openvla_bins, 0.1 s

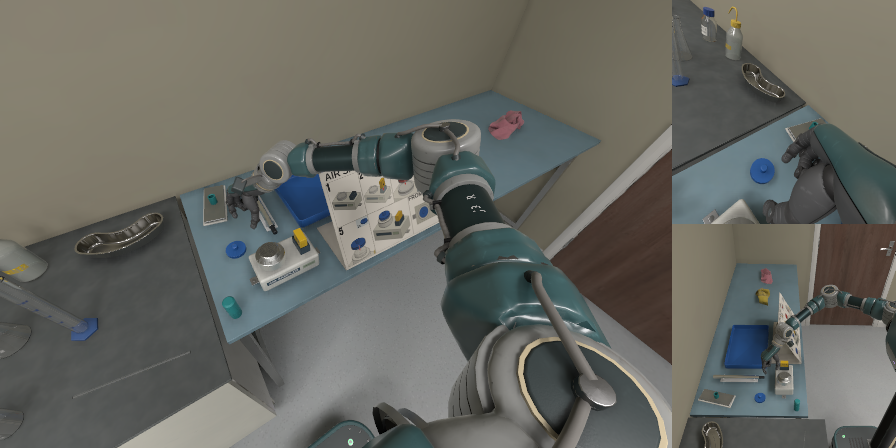R -241 -13 711, -16 79 59, -85 -42 33, 32, tips 15 14 125, 15 79 125, 6 43 74, -10 40 66, -21 39 59. Base. Camera 1534, 0 -65 -76

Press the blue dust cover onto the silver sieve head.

122 133 143 118 130 142 69 128 128 128 128 128 128 128 128 128 128 128 128 128 128 128 128 128 128
